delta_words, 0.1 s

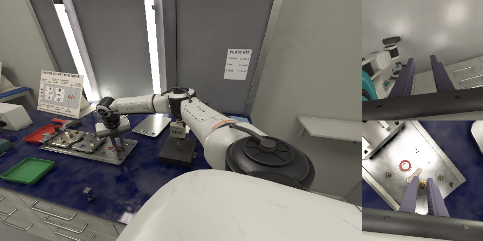R -308 499 565, -12 97 23, 89 0 45, 19. L -348 327 -209, 0 100 0, -92 0 39, 35. Base. Head -69 32. Camera 531, 0 52 85, 100 0 0

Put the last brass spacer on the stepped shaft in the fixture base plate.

R right 0 open 15 L right 0 B500500500 E501500
